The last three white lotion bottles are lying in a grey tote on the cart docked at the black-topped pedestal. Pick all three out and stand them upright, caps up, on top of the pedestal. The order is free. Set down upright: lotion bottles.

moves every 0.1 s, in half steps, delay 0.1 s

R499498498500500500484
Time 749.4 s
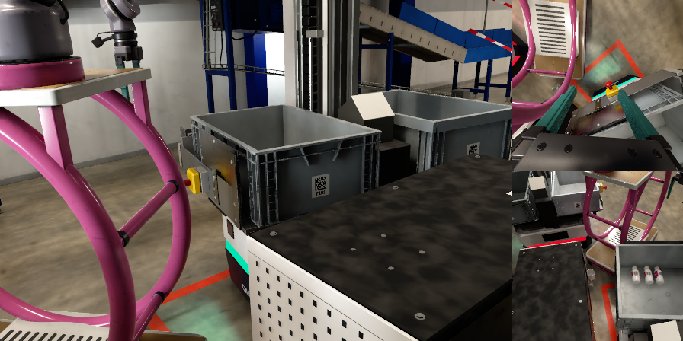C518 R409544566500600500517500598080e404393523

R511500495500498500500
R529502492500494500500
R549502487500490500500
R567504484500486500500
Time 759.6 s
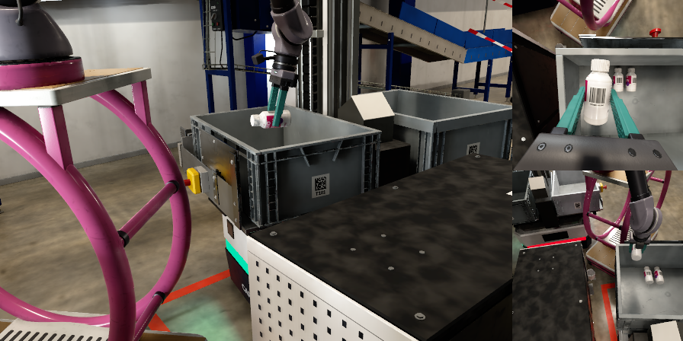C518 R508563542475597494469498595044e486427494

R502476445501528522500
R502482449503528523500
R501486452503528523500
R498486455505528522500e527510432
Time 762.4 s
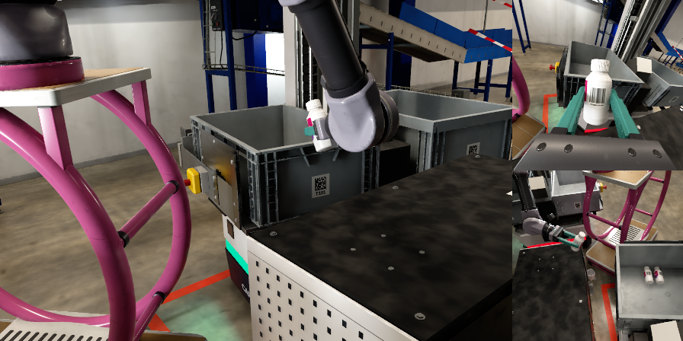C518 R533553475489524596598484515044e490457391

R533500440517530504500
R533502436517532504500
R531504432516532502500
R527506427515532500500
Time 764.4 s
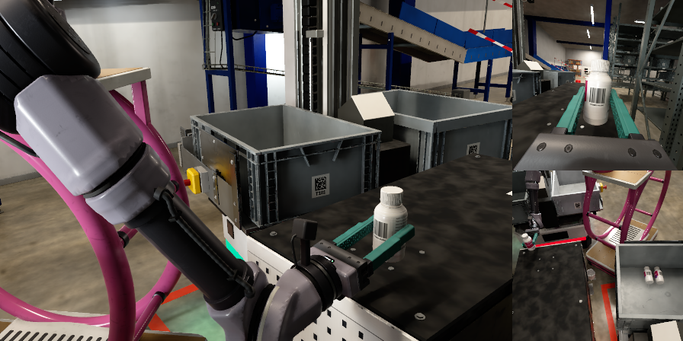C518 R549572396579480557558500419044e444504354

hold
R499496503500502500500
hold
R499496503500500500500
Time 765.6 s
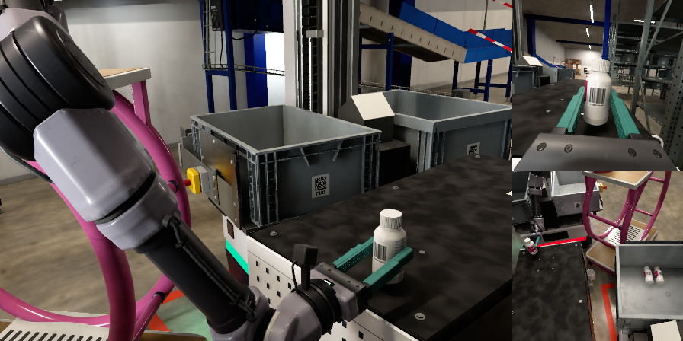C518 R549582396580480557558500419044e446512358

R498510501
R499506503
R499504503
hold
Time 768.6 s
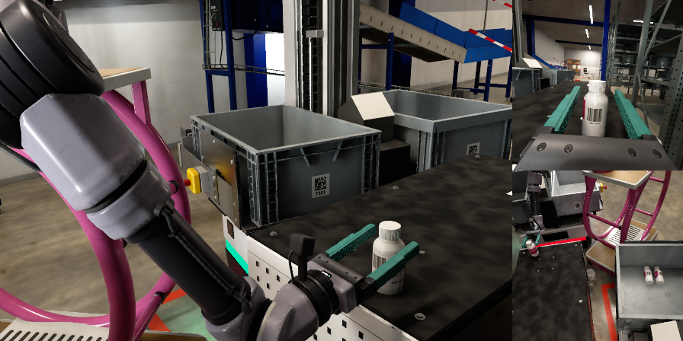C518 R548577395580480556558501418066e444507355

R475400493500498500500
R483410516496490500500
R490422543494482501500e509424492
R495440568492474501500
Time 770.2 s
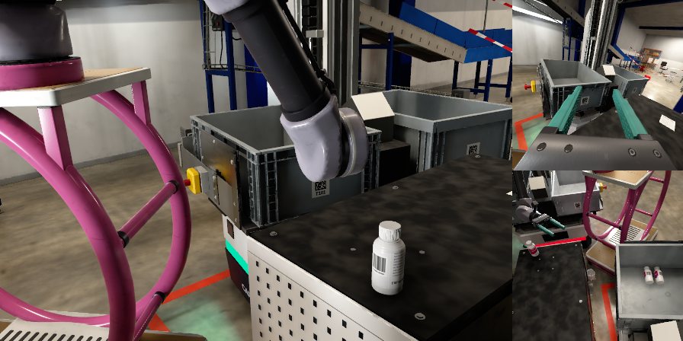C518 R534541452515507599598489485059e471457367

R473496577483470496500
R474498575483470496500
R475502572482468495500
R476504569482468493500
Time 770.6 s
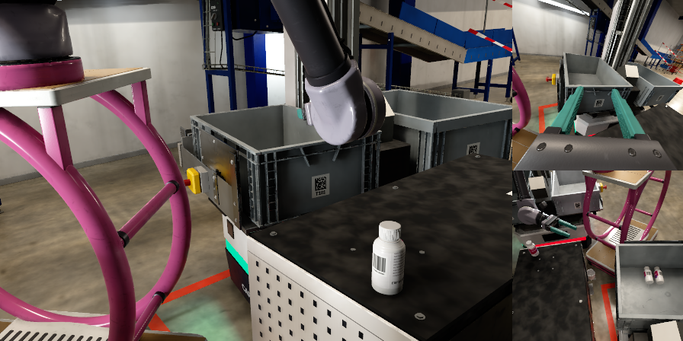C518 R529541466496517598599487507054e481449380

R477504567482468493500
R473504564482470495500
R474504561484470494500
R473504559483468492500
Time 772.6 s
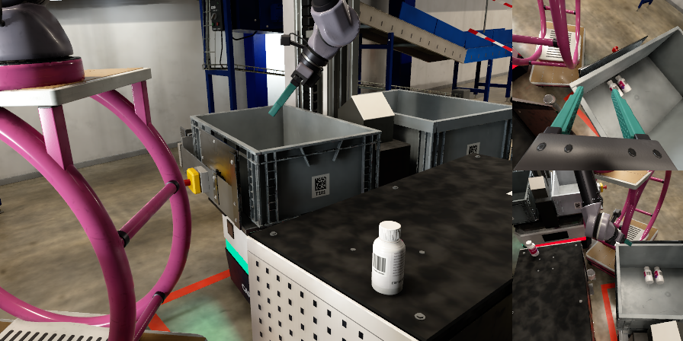C518 R510551526441577523524490596054e498431465

R487512549493472479500
R487514551495472478500e478498564
R490516552497472477500
R487518556497472477500
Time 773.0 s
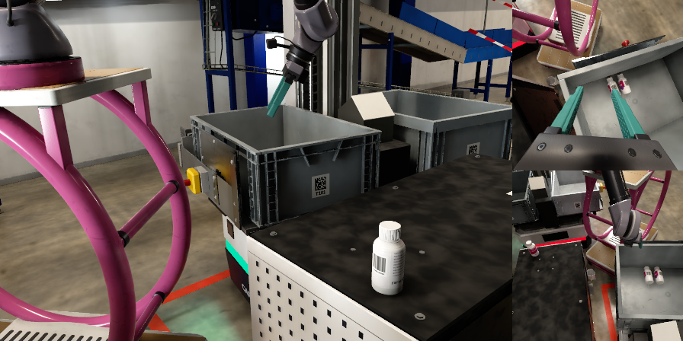C518 R507554539452588505499493600054e493430481

R482520560497472477500
R482522564499472478500
R485522565501472478500
R482528569503472477500
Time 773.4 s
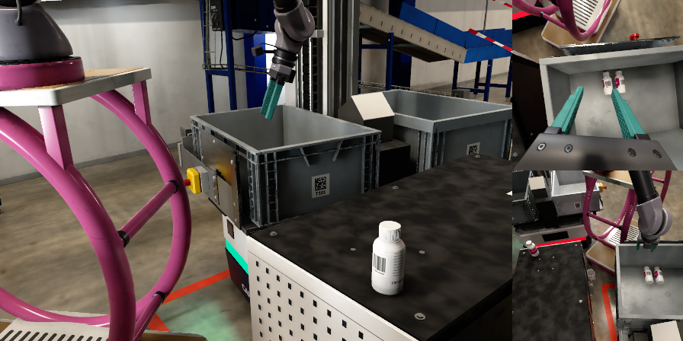C518 R504559552467594495477497597054e487431496

R479538566502472480500
R483560551502480484500
R488578532502490488500
R487590515
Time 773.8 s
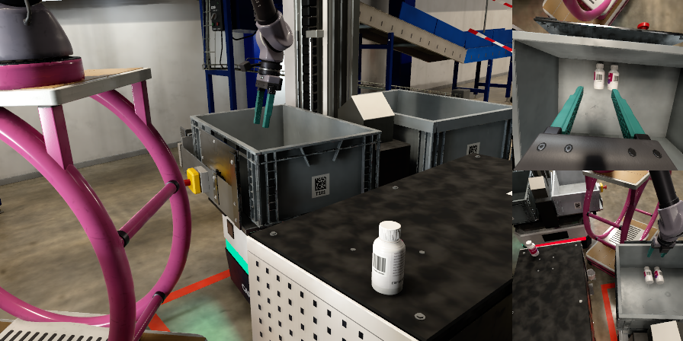C518 R501571565481598492460500592054e480437510

R487592506501498497500
R489592500
R489594500
R490596498
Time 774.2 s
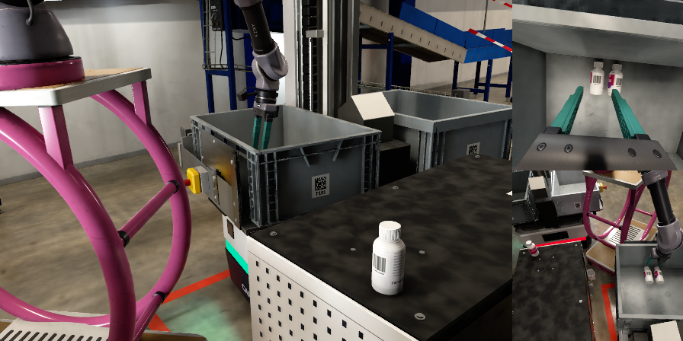C518 R498591567482598492458500591054e480452516

R491592495e504582505
R493568494
R494542496
R496518500
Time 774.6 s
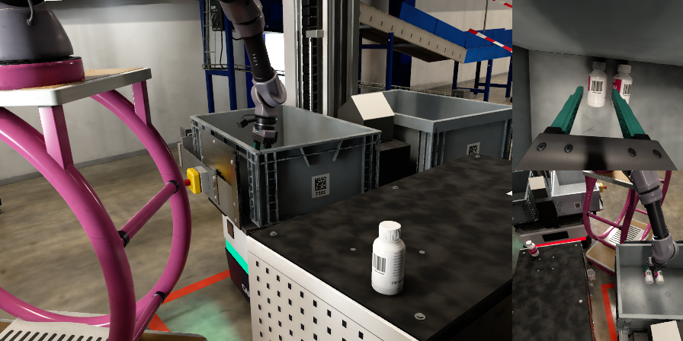C518 R497609566482598492459500591054e481469518

hold
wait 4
R499498498
hold
hold
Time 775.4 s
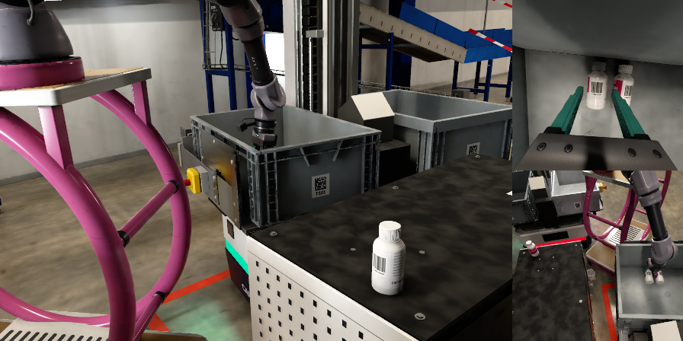C518 R497611566482598492459500591054e481471518

hold
R498510496
R500526496
R498534496
R499536498
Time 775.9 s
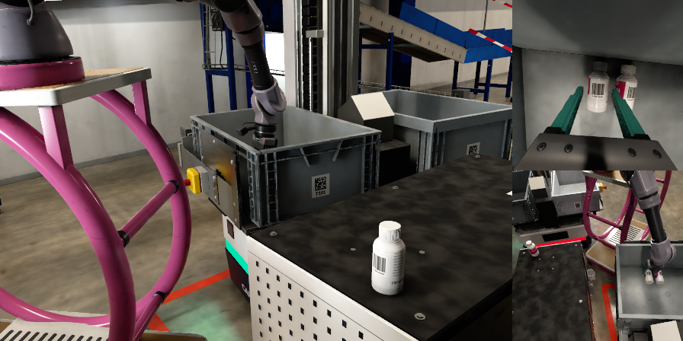C518 R497615565482598492458500591054e481474518

R498534496
R499528498
R499522498
R499514498
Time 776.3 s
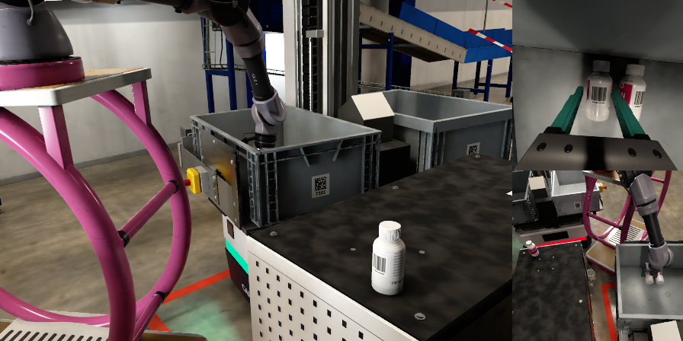C518 R497622565482598492459500591054e480482518

R497506499
R500500500
hold
hold
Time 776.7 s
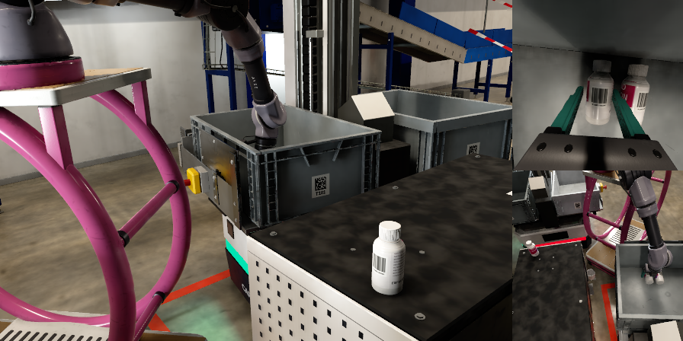C518 R496624565482598492459500591054e479484518

R497496499500500500493
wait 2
R500498500500500500504
hold
R499498498500500500493
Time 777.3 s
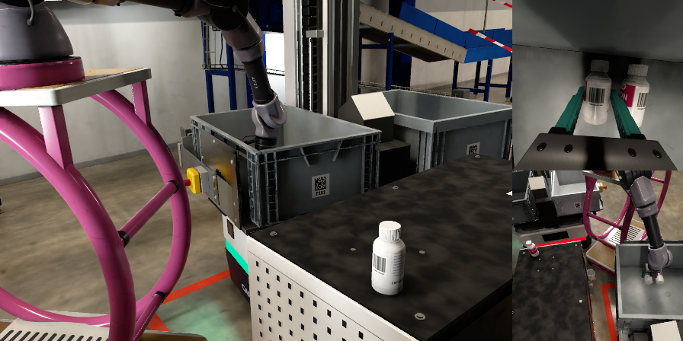C518 R497624565482598492459500591047e479484518

hold
hold
R498498501
R498498501500500500493
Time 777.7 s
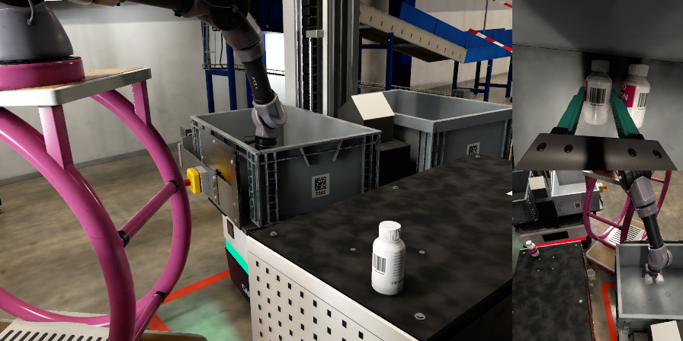C518 R497624565482598492459500591044e479484518

hold
hold
R500476500500500500504
R503450501
R506422504
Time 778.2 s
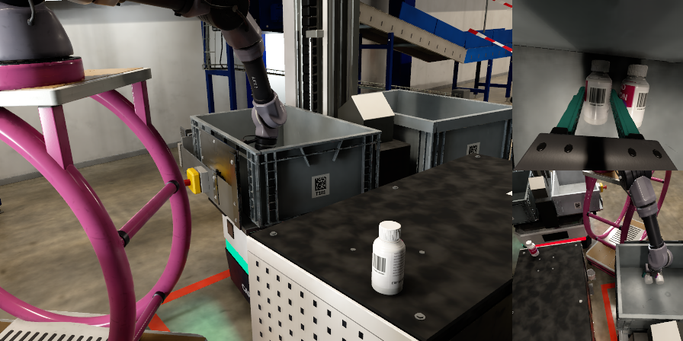C518 R496623565482598492459500591044e479482518

R506404504
R508394503
R507396501
R505398502
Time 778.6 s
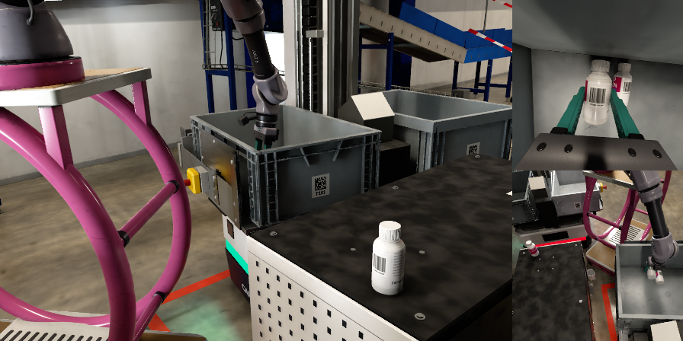C518 R498603566482598492459500591044e481465517

R503398503
R503396501e498422479
R502398495
R505400481500504504500
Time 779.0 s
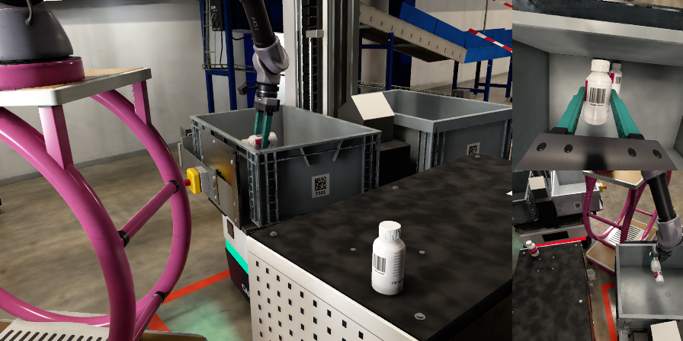C518 R500581566482598492459500591044e480446514

R507408466500508509500
R507428445496516517500
R503450427497522523500
R502464419498526525500
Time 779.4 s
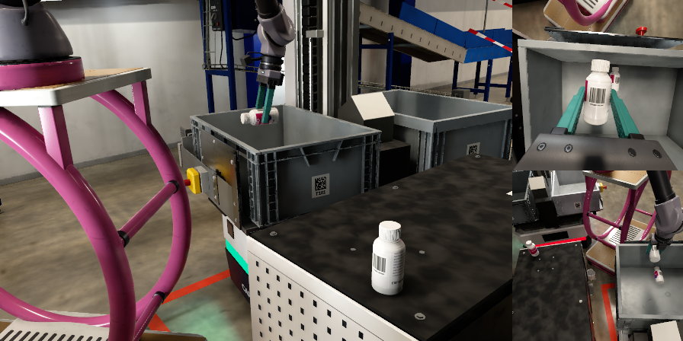C518 R501563559476597492465498594044e482432504

R501468421497526528500
R497472427499526527500
R496476430500526526500
R494478437502526525500
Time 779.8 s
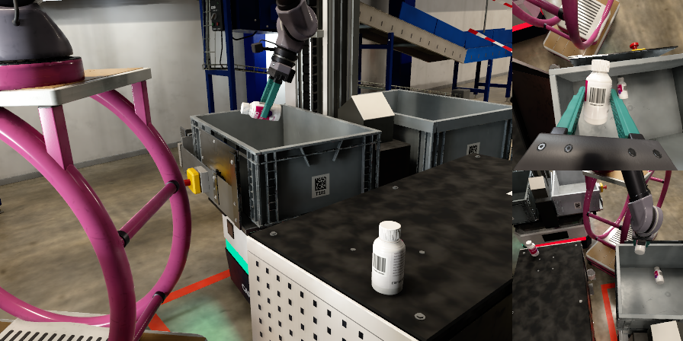C518 R501556542457590498484495599044e489428489

R492482442502526525500
R494484446504526524500
R495484448507528525500
R494484450508528523500
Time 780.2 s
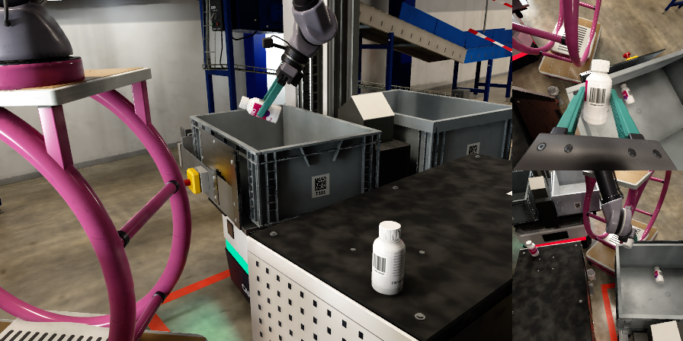C518 R500553531443582508503492600044e495428473

R495482454510528522500
R497480453510528522500e516512412
R499480452511528519500
R498482455511528519500
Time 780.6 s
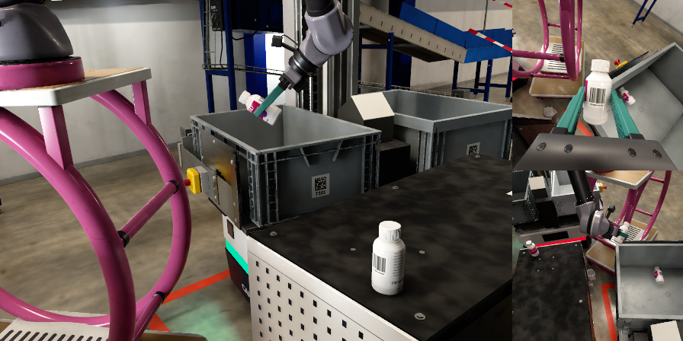C518 R500549518433568529529488595044e499430455

R498484460513528520500
R497484464513528520500
R500482465514528518500
R502484464513528516500
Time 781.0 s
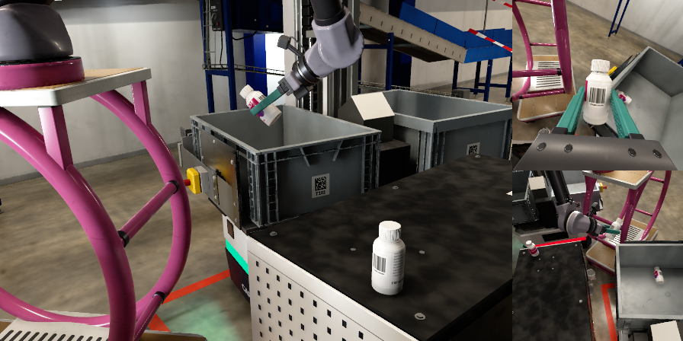C518 R500546509432554549550485585044e500433437

R504486463515530515500
R505488461515530513500
R508490457514530511500
R510490457515532509500
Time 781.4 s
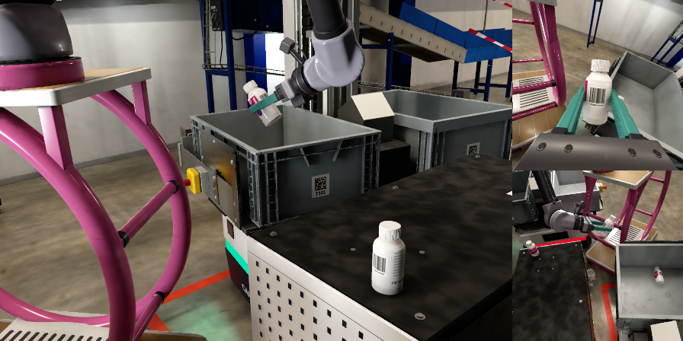C518 R501543501440541569569483570044e498437420

R511490456514532507500
R515490454515532509500
R518492455515532509500
R517494453517532508500
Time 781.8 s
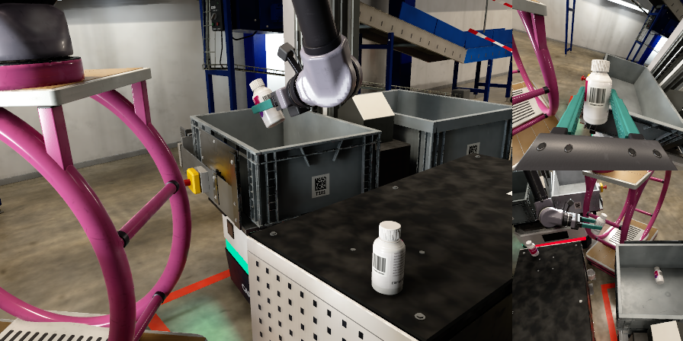C518 R504542491457529585585482549044e492441401

R518492455516532506500
R517494453517532508500
R518494451517530508500
R521492447517530508500
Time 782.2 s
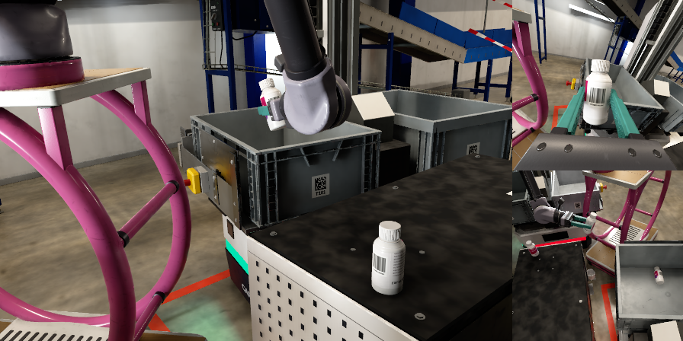C518 R508541480478516596595483525044e484447385

R524492446516532506500
R525496443516532506500
R525498441515532504500e444540437
R528500438514534503500
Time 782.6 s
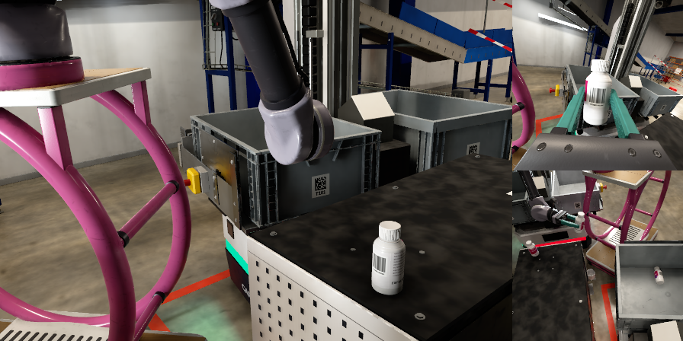C518 R513540467500503600599487500044e474455371

R529500437512536502500
R529504437512536502500
R528510438512534502500
R527512436509534500500
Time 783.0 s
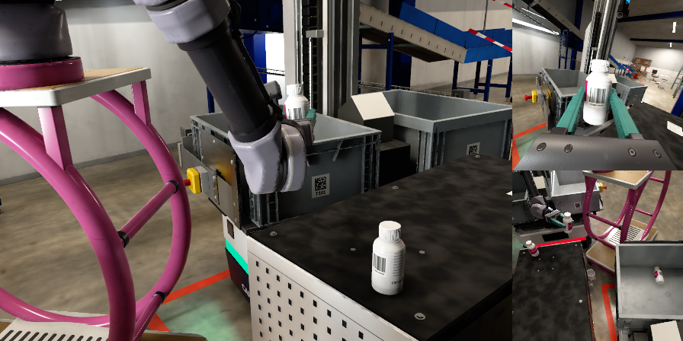C518 R520541453527493596596490473044e462463359

R526512434509534500500
R526514434510536502500
R526518434510536502500
R524522435509536500500
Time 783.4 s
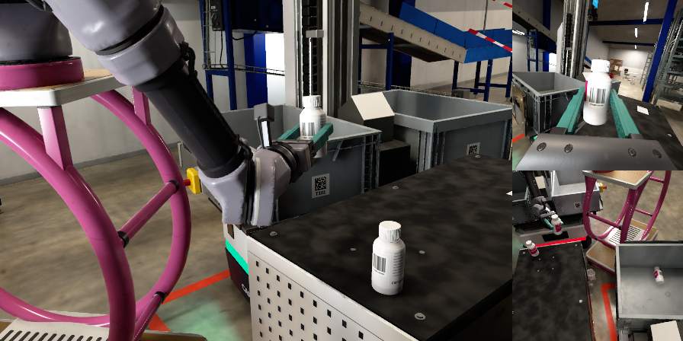C518 R526544438551487585585494448044e450472351

R524526435509536500500
R522534436509536500500
R521546438506534499500
R515568454504526500500
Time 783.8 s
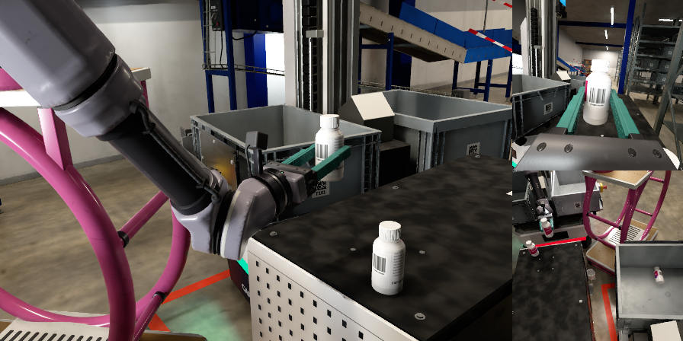C518 R531551423571482568569499427044e439483347

R510586474503516501500
R507594491502508499500e497592523
R505590502
R504568505
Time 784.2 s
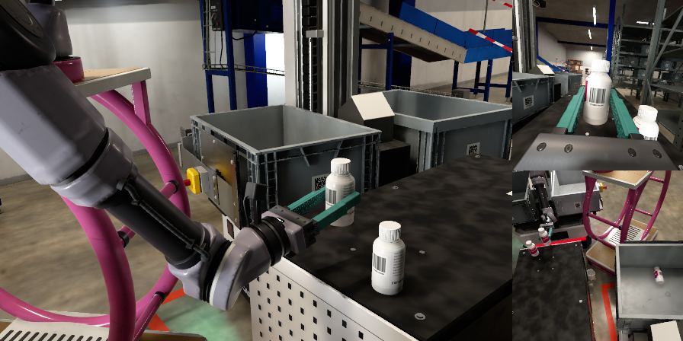C518 R534569416580480557558500419044e436502350

R503546503
R500530500
R501524502
R501518502
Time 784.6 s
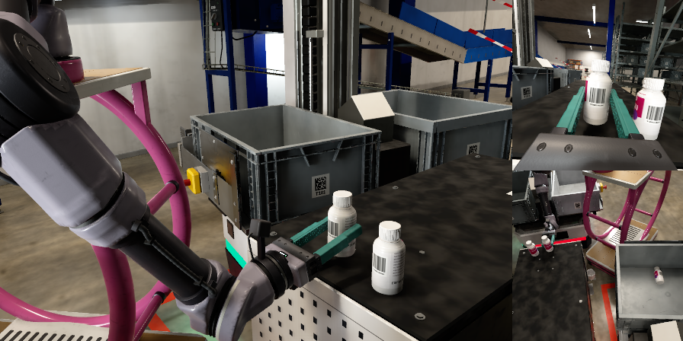C518 R535581416580480557558500419044e438512354

R500516500
R498512501
R499508503
R499502503
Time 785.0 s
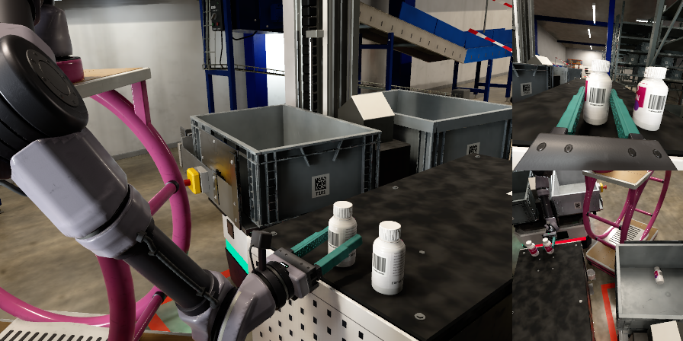C518 R535586416580480557558500419044e438515356

hold
R498500501
hold
R498500501498500501522
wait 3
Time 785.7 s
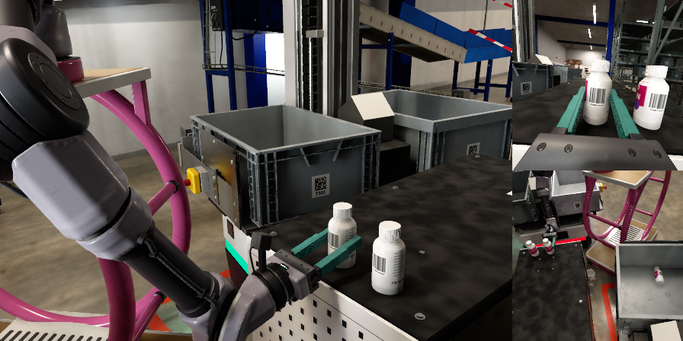C518 R535586416580480557558500419044e439516357

hold
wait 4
R499498503
R500498504
hold
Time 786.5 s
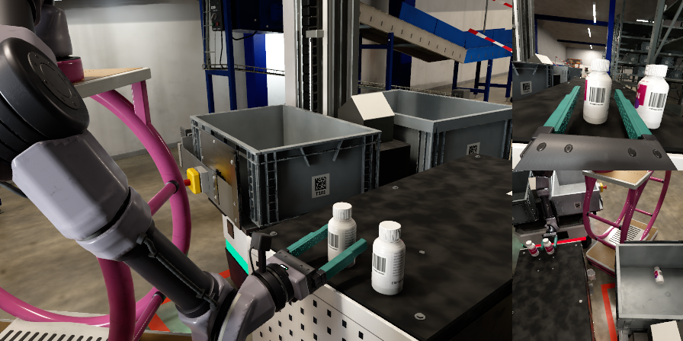C518 R535586416580480557558500419066e439516356

hold
hold
R496476500
R492452497
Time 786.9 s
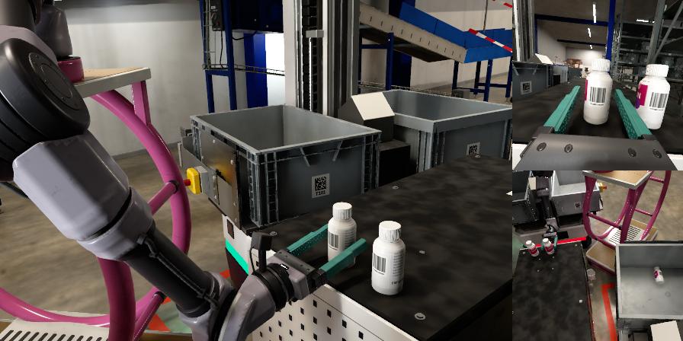C518 R535586416580480557558500419066e439516357

R486428493
R481410491
R477400488
R475400493500498500500
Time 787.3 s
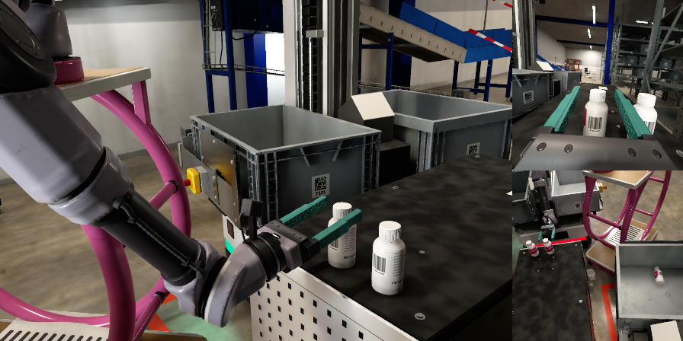C518 R532570414580480557558500418066e435504350

R483404516500490500500
R490412543497480499500e517422493
R491436565495470498500
R486458574493466499500
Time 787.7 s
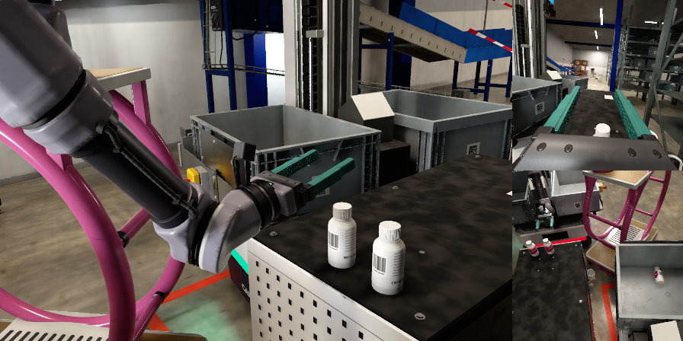C518 R528550419574482565566499425066e434485345

R485468576493464499500
R483474577493464499500
R481478578490464498500
R480480579490464498500
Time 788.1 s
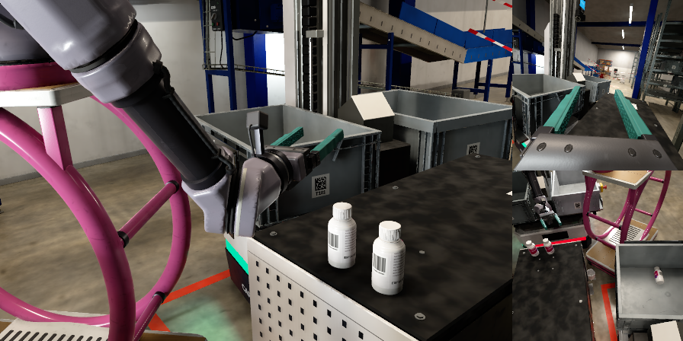C518 R526544436554485583583495445066e446474349

R479482577490464498500
R478484575491464500500
R475484572491464500500
R474486570488466498500
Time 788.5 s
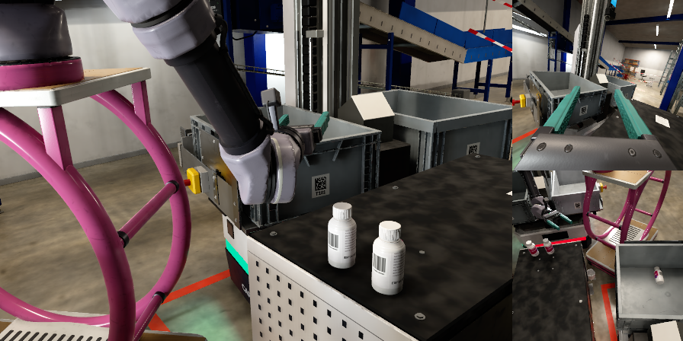C518 R521541452530491595595491470066e459465357

R474490570488466498500
R474492570488466497500
R473494568488466497500
R474496566485466496500
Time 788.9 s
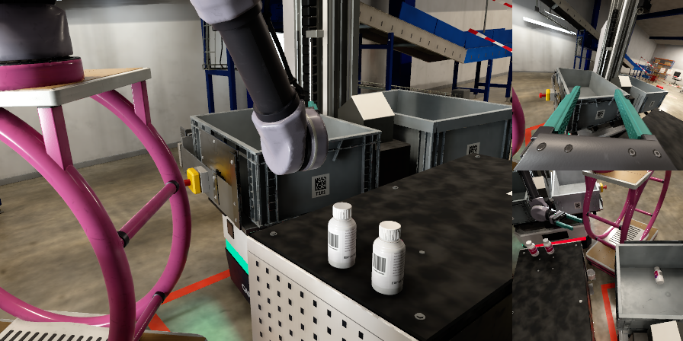C518 R516539467504500600599488496066e472457368

R476500565484468494500
R476504565483468492500
R476506561483468492500
R477506558483468492500
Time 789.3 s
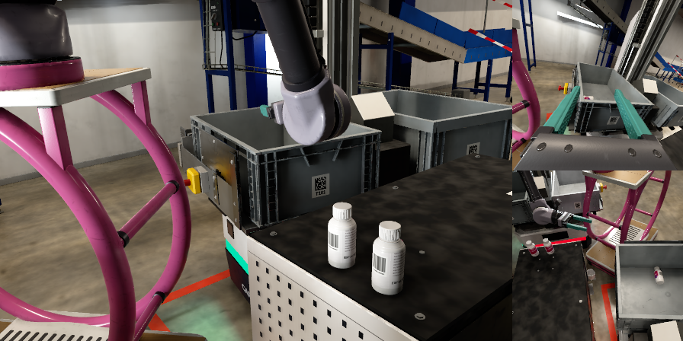C518 R511540481480512597596484522066e483450383

R478506555483468492500e537474571
R478504555483468492500
R477504553483470492500
R479502553485468491500
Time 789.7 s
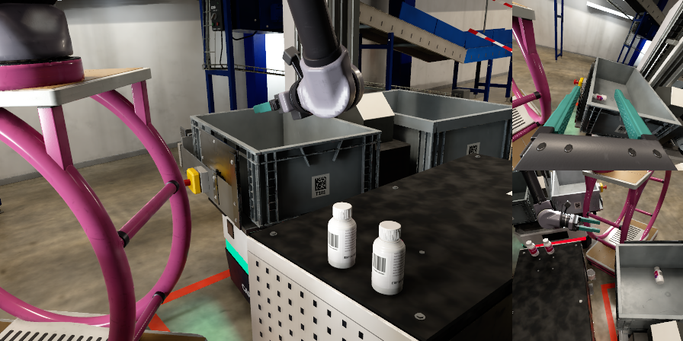C518 R507541493459525588587483546066e492445399

R481506552486468493500
R483508551485468491500
R486508552484468489500
R487508551486468489500
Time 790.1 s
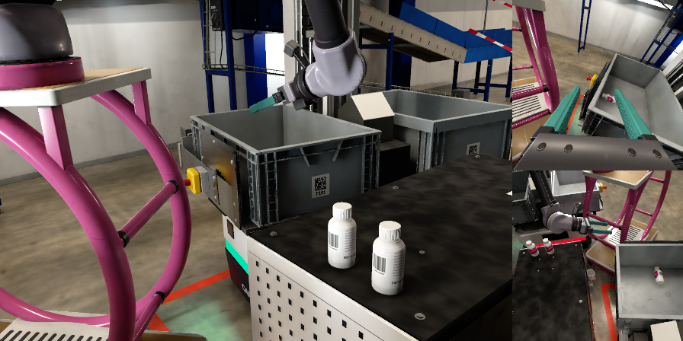C518 R503543504441537572572484567066e498440417

R488510549485470487500
R493510544485472485500
R496510545487472484500
R495514544486472482500
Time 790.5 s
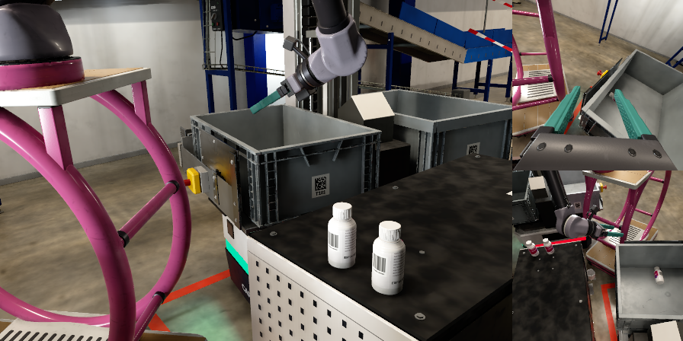C518 R502545515431550552553486583066e501437437

R493516544487472480500
R494516546487472480500
R495516548489472479500
R494514553490472478500
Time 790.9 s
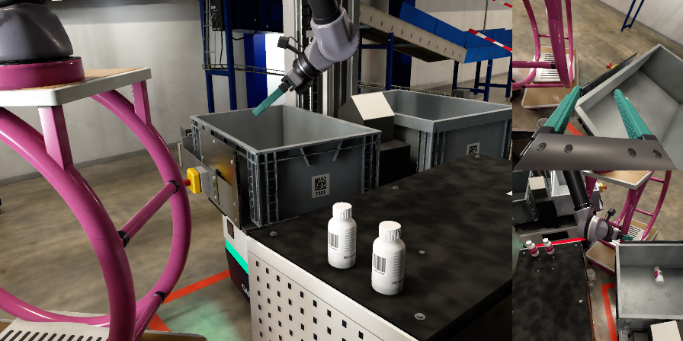C518 R501549525430565532532489594066e500435456

R494512557490472478500
R495512559490474478500
R495514559492474477500
R495514559494474476500
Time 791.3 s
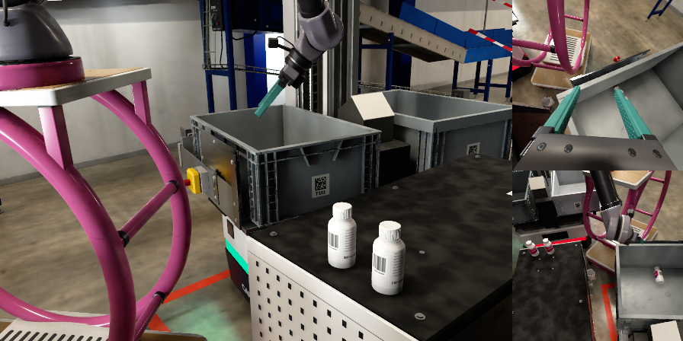C518 R500553538437577513510492599066e497434475

R494514561495474474500
R495514563497474473500
R492516567498474475500
R490520572500474474500
